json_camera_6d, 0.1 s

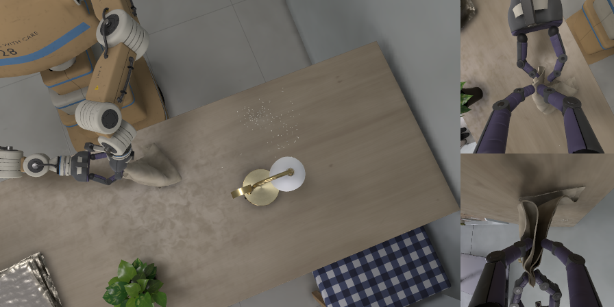R -336 45 1075, 93 6 37, -1 -99 17, 12, tips 0 -15 146, 0 14 146. L -320 39 1011, -25 34 91, 7 -93 36, 2, tips 0 7 147, 0 -11 147. Camera 1937, 0 -17 -99
{"right": {"position": [-0.336, 0.045, 1.075], "rotation": [-0.375, 0.155, 0.914, -0.006, -0.986, 0.165], "gripper": 0.012, "thumb": [0.000, -0.015, 0.146], "index": [0.000, 0.014, 0.146]}, "left": {"position": [-0.320, 0.039, 1.011], "rotation": [-0.966, -0.157, -0.205, 0.074, -0.929, 0.363], "gripper": 0.002, "thumb": [0.000, 0.007, 0.147], "index": [0.000, -0.011, 0.147]}}

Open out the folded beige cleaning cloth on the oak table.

{"right": {"position": [-0.336, 0.045, 1.075], "rotation": [-0.374, 0.155, 0.914, -0.005, -0.986, 0.165], "gripper": 0.005, "thumb": [0.000, -0.010, 0.146], "index": [0.000, 0.010, 0.146]}, "left": {"position": [-0.320, 0.039, 1.011], "rotation": [-0.966, -0.157, -0.204, 0.074, -0.929, 0.362], "gripper": 0.000, "thumb": [0.000, -0.002, 0.143], "index": [0.000, 0.002, 0.143]}}
